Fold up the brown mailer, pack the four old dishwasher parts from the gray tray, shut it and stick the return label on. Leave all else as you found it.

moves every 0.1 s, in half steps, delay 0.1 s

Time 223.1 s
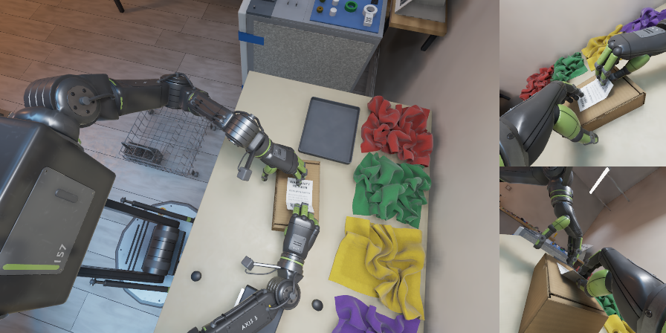C568 R531679290526563573521422559000t515541623i523551625m506553625r489543556l478541551e454645205 L520680312504599486401505512084t515503625i521404626m504403625r487403621l473402606e440656371

Rt500506498i499496499m500497499 L496512494
Rt500501500i500499500m500499500 L497524488
R498494500t500498500i500502500m500502500 L497524488
R498492500t500496500i500504500m500505500 L497518492
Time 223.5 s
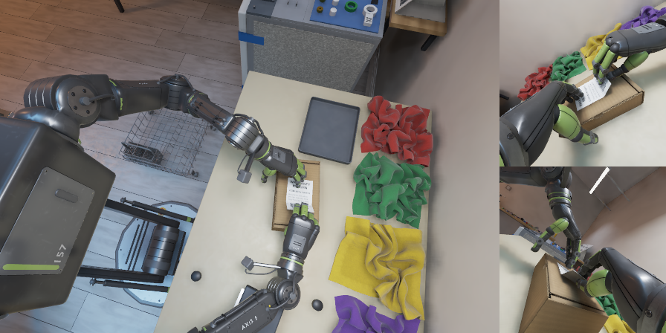C568 R531679290525563573521422560000t515540624i523552625m507553625r489543556l478541551e454645205 L519683311504599486401505512084t515503625i521404626m504403625r487403621l473402606e440658371

R496490498t500492500i500509500m500509500r500499502l500499501 L496516496
R496488498t500492500i501509500r500500504l501497503 L496518498500500502500
R498490496t500494499r500499504l501498505 L496516500
Rr501497504l501499503
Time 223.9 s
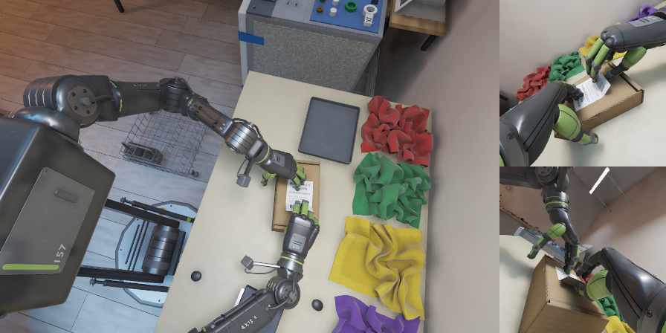C568 R531678290526563573521423560015t514530625i523559625m507561625r490542558l478540552e454645205 L520685310505599486401507512084t515503625i521404626m505404625r487403621l473402606e439659370

Rt502500500r501498504l501500502 Lm499500501
Rt502501500r500499505l501500502
Rt502502500 L496512500m498500502
R497496490l500500502
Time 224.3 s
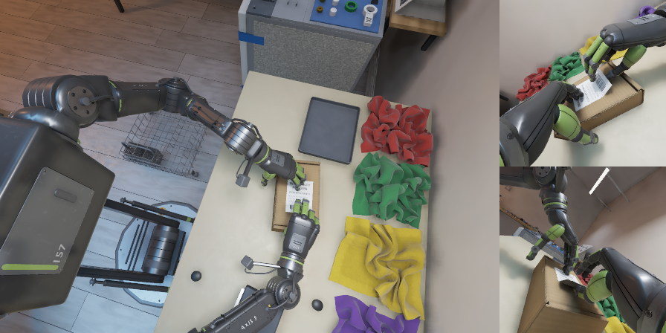C568 R531678290526563573521422559021t515527624i524562625m507563626r490540564l479539556e454645205 L520685310506599486401508512084t515503625i521404626m505404624r487403621l473402606e438659370

R497494484t501503500l500500502 Lm498499502
R495494478 Lm498499502
R496492472t501504499l500500501
R494494464t500504499
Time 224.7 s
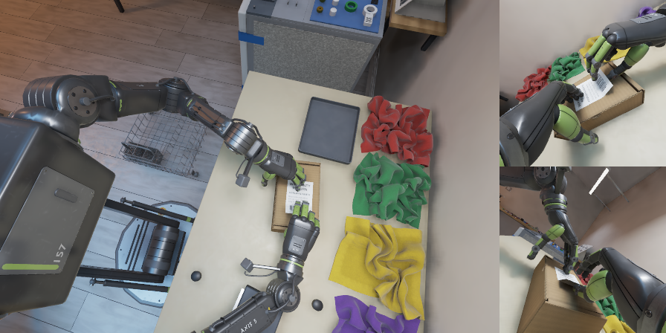C568 R530678288525563573521422559020t516527625i524562625m507563626r490540566l479539559e454645203 L520685309506599485401508513084t515503625i521404626m505403625r487403621l473402606e438659370

R495492456t500505499
R492484435t499505499
R489474419500504500500 L496510504m496503501
R488462413500512500500 L496494502m496504501
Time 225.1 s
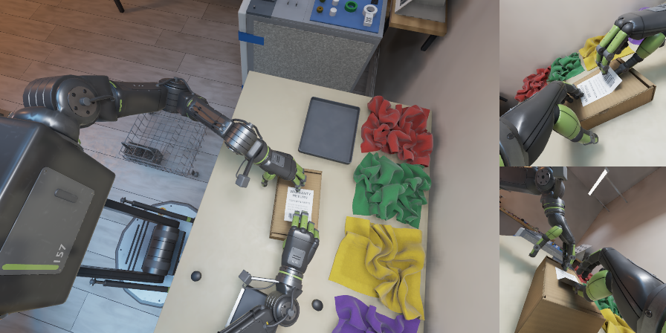C568 R529677279526563573521422559017t516530624i524562625m507563626r490540566l478539559e452645195 L520685309506599485401508513085t515503625i521404626m506401625r487403621l473402606e438659370

R487454425500518500500t499500500 L494478496m496505501
R487448431500522500500t499499500 L494476470
R486446433500524500500 L490488445m501500500
R488454443502520500500 L491514455m502499499
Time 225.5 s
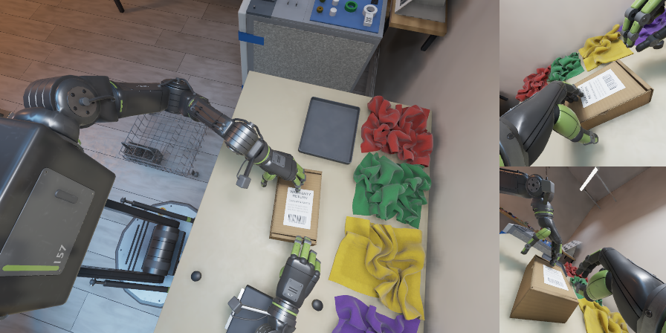C568 R527668262534563569528423557015t515532624i524562625m507563626r490540566l478539559e444642175 L519682307504599486401506512083t515503625i521404626m501405626r487403621l473402606e441659368

R491464457502514498500 L495530480m502499499
R493480480500508500500 L498524496
R498492496 L496512500
R502500500500500500500 L496494500m501498501
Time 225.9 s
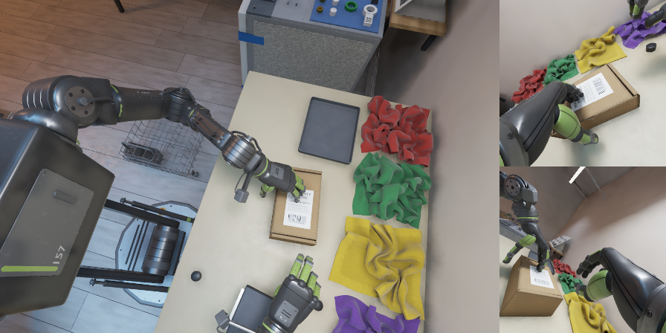C568 R526660253542563565535422552016t515531624i524562625m507563626r490540566l478539559e438639166 L518685301505599486401507512083t515503625i521404626m503405624r487403621l473402606e441662364

R502500500 L497478492m501499501
L494476466
L490488445
L489514455
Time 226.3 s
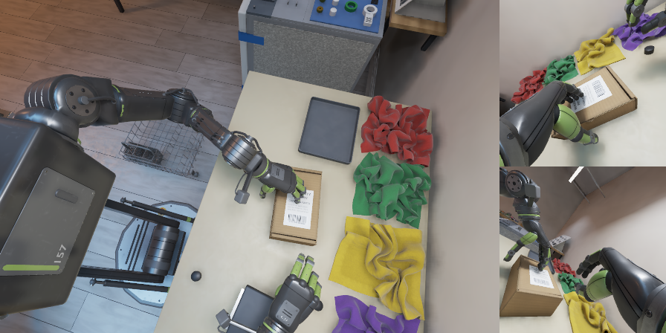C568 R526660253542563565535422552016t515531624i524562625m507563626r490540566l478539559e438639166 L518682296503599486401505512084t515503625i521404626m504403625r487403621l473402606e445663359

L495530482
L498524498
L496510502
L498488504
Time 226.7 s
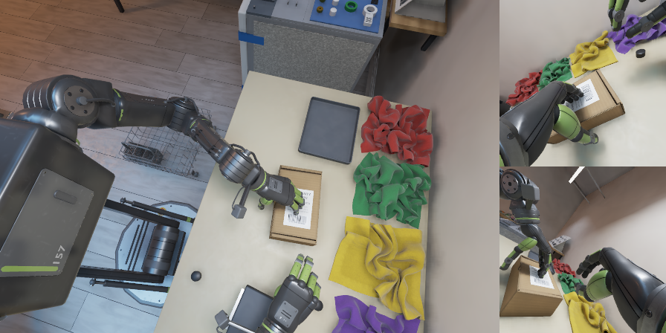C568 R526660253542563565535422552016t515531624i524562625m507563626r490540566l478539559e438639166 L517685292505599486401507512084t515503625i521404626m504404624r487403621l473402606e444664357

L503464514
L515450547494504502500
L523452580490508503500
L527460600488510503500
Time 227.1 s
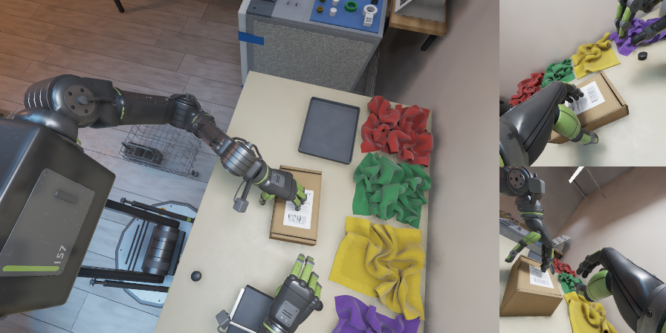C568 R526660253542563565535422552016t515531624i524562625m507563626r490540566l478539559e438639166 L519679296503599484401505513084t515503625i521404626m504403625r487403621l473402606e445662360

L531468604488510503500
L533472604488510501500
L533472602488510501500
L531472602488512501500
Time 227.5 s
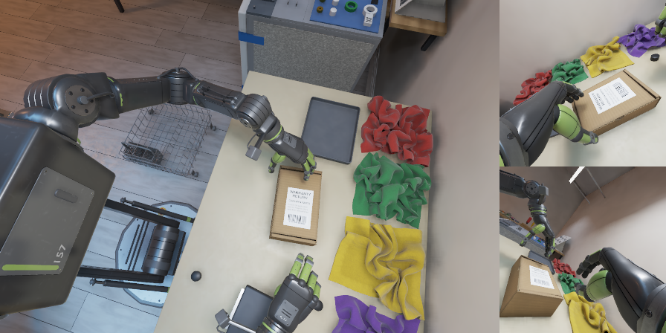C568 R526660253542563565535422553016t515531624i524562625m507563626r490540566l478539559e438639166 L525672318500597475402505520084t515503625i521404626m504403625r487403621l473402606e442652375

L532472598490510501500
L527476582492508501500
L518482561494506502500
L508490531496504500500
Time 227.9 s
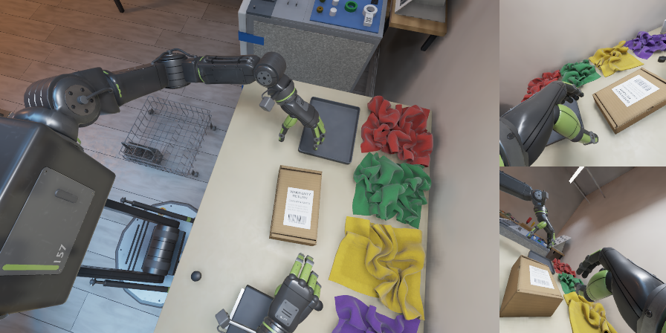C568 R526660253542563565535422553016t515531624i524562625m507563626r490540566l478539559e438639166 L532667338496595468404506527084t515503625i521404626m504403625r487403621l473402606e442645381

L501494508
hold
hold
R494496496t500493501i500507501m500506500 L488502471504498500500
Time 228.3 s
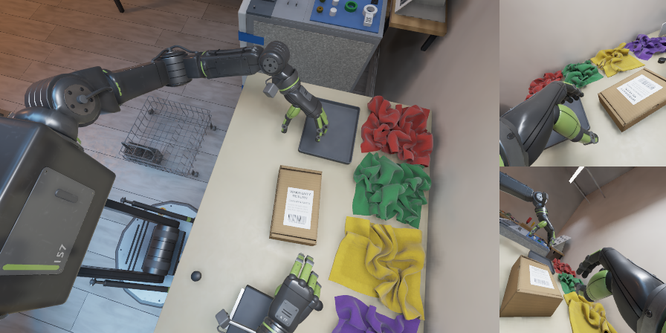C568 R526660253542563565535422553016t515531624i524562625m507563626r490540566l478539559e438639166 L533666343496594466404506529084t515503625i521404626m504403625r487403621l473402606e442644382

R492492493t500481501i500519501m500518500 L478506440508496499500
R491488491t500474500i500526500m500524500 L468510408512494497500
R491486489m500519499 L459512387514492497500
R491488487i500509499 L458514379514492497500
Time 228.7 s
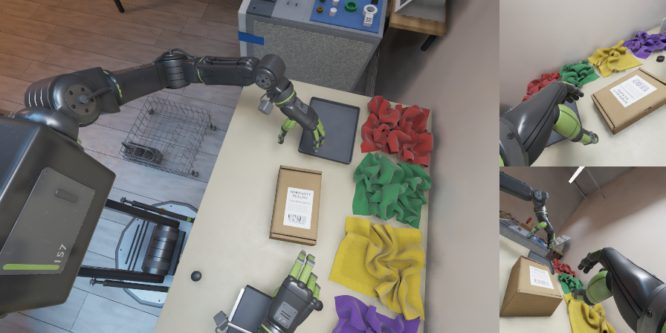C568 R525659252542563565535422553051t515514625i524580626m507580626r490540566l478539559e437638165 L530668332497596471404506527084t515503625i521404626m504403625r487403621l473402606e442646380

R489488489 L460512379514492497500
R489486491 L460516381512492497500
R489486489 L462520381512494497500
R489486489 L467536388508496499500
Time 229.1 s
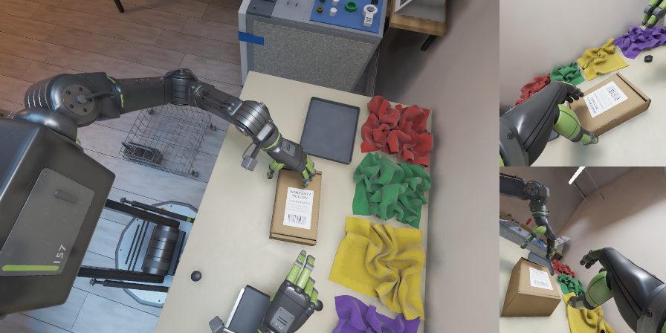C568 R523657250542563565535422553070t515504624i524589625m507589625r490540566l478539559e436637162 L522671306501598481402505521084t515503625i521404626m504403625r487403621l473402606e446654370

R489486491 L475550400504498498500
R491488491 L484550441
R492490493 L493540482
L498534502
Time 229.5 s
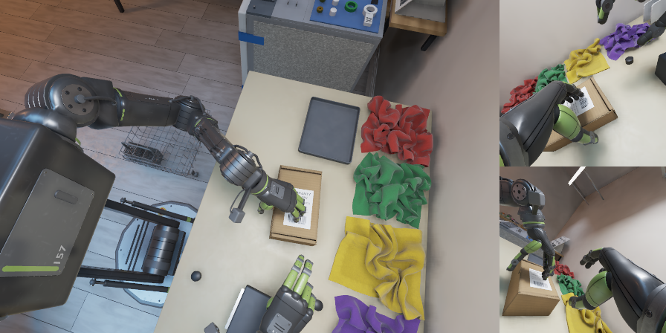C568 R521654248542563565535422552070t515504624i524589625m507589625r490540566l478539559e434635160 L517681286503599485402505519084t515503625i521404626m504403625r487403621l473402606e449662356

L498528504
L498516502
hold
hold
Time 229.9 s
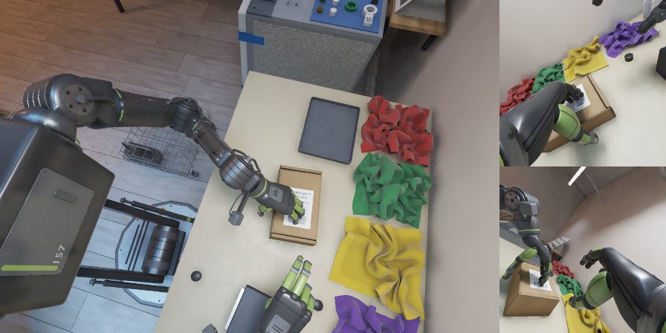C568 R521654247542563565534422553070t515504624i524589625m507589625r490540566l478539559e434634159 L517685286504599485402507519084t515503625i521404626m505404624r487403621l473402606e447663356

hold
Lm499499502
hold
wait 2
R500498502 Lm499498502
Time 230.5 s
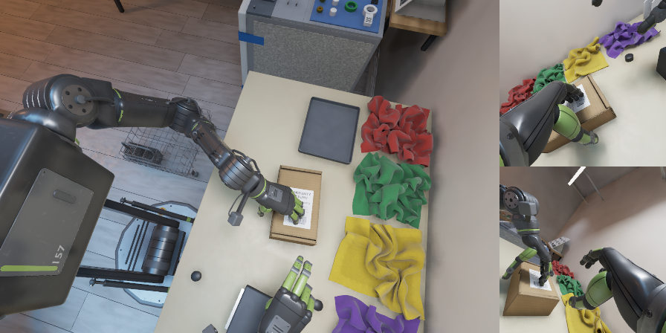C568 R521654247542563565535422553070t515504624i524589625m507589625r490540566l478539559e434635159 L517685286505599485402508519083t515503625i521404626m504405625r487403621l473402606e447663356

R500500504
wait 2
Lm499497501
hold
L498500504
L497474508m500496501
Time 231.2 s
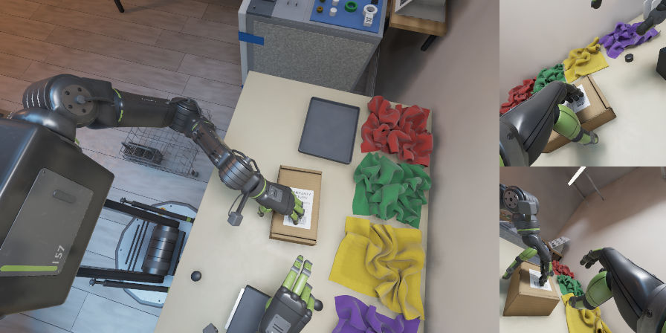C568 R521654248542563565535422552070t515504624i524589625m507589625r490540566l478539559e434635160 L517685286505599485402508519083t515503625i521404626m504405625r487403621l473402606e447663356

L498450528500502506500
L492434562496508504500m500501500
L488440591494512504500m500502499
R496496502 L487450605494514504500
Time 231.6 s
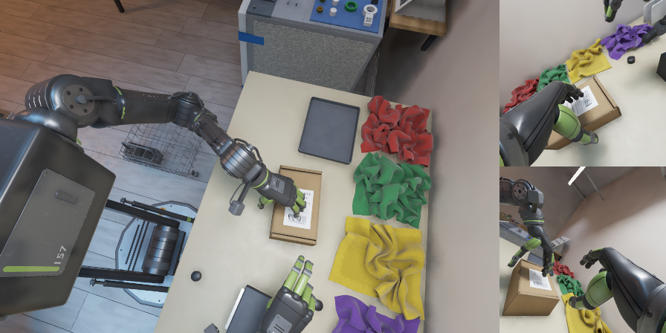C568 R522654247542563565535422552070t515504624i524589625m507589625r490540566l478539559e434635159 L516677292502599484402505522085t515503625i521404626m504401626r487403621l473402606e448659361

L489456608492514503500
L491458608492514503500
L492462596494512504500
L493468576496510504500
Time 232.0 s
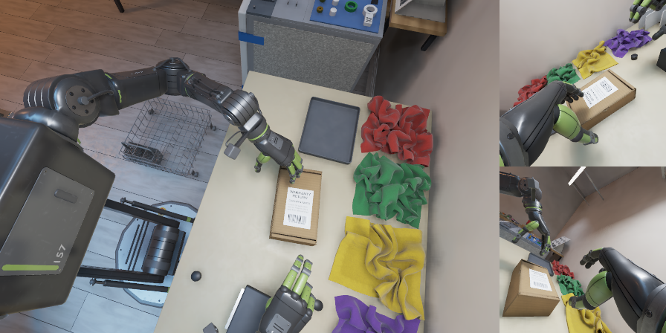C568 R521654248542563565535422553070t515504624i524589625m507589625r490540566l478539559e434635159 L514667315498598479405505531084t515503625i521404626m504403625r487403621l473402606e439647381

L495480548496506502500
L497490520
hold
hold
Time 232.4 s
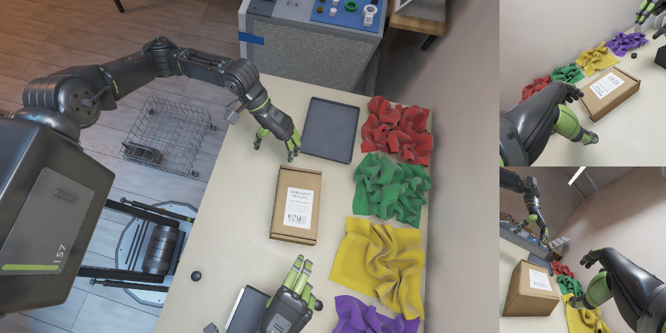C568 R521654248542563565535422553070t515504624i524589625m507589625r490540566l478539559e434635159 L513662326496597476407505536084t515503625i521404626m504403625r487403621l473402606e434640388

hold
L496498498
hold
hold
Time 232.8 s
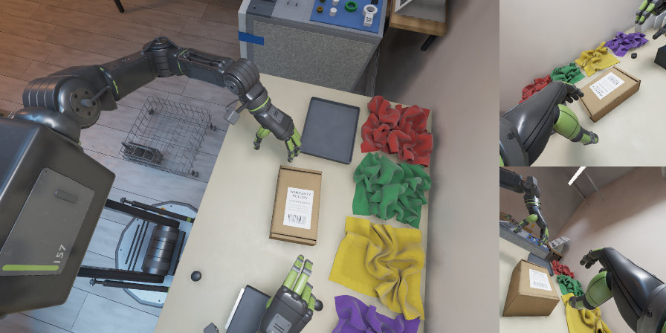C568 R521654248542563565535422553070t515504624i524589625m507589625r490540566l478539559e434635159 L513662326496597476407505536084t515503625i521404626m504403625r487403621l473402606e434640388

hold
hold
hold
hold
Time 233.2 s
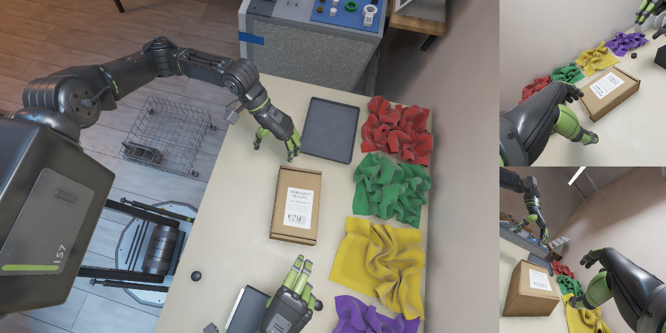C568 R521654248542563565535422553070t515504624i524589625m507589625r490540566l478539559e434635159 L513662326496597476407505536084t515503625i521404626m504403625r487403621l473402606e434640388

done
